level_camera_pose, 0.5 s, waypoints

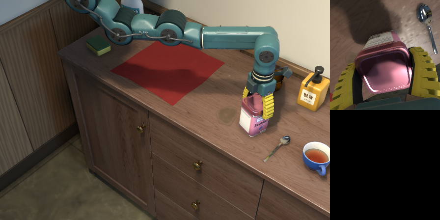R 276 990 1018, 0 100 0, 49 0 -87, 77. Base. Camera 1082, -2 70 72, 100 2 0
R569747504500600500549500413077 B500500500

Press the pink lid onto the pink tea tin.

R569748505500600500550500414067
